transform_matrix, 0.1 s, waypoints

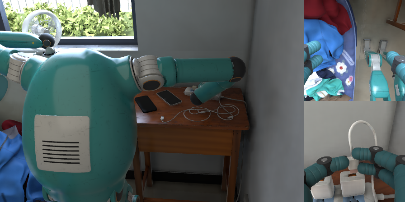R 556 -498 847, 93 -36 -7, -36 -93 3, 7, tips 0 -16 130, 12 5 132, -12 11 131. L 369 276 892, 0 0 -100, 1 -100 0, 95, tips 0 57 146, 12 -56 146, -12 -56 146. Base. Camera -945 -409 1585, 86 14 -50, 13 -99 -5
right matrix: 0.071 -0.360 0.930 0.556 0.000 -0.933 -0.361 -0.498 0.997 0.026 -0.066 0.847; gripper: 0.007; thumb: 0.000 -0.016 0.130; index: 0.012 0.005 0.132; middle: -0.012 0.011 0.131
left matrix: 1.000 0.008 0.001 0.369 0.008 -1.000 -0.001 0.276 0.001 0.001 -1.000 0.892; gripper: 0.095; thumb: 0.000 0.057 0.146; index: 0.012 -0.056 0.146; middle: -0.012 -0.056 0.146
base: 0.000 0.000 0.000

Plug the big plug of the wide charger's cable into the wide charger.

right matrix: 0.176 -0.388 0.905 0.558 -0.054 -0.922 -0.384 -0.498 0.983 0.018 -0.183 0.843; gripper: 0.000; thumb: 0.000 -0.010 0.127; index: 0.012 0.000 0.129; middle: -0.012 0.007 0.129
left matrix: 1.000 0.000 0.000 0.369 0.000 -1.000 0.000 0.276 0.000 0.000 -1.000 0.892; gripper: 0.096; thumb: 0.000 0.056 0.146
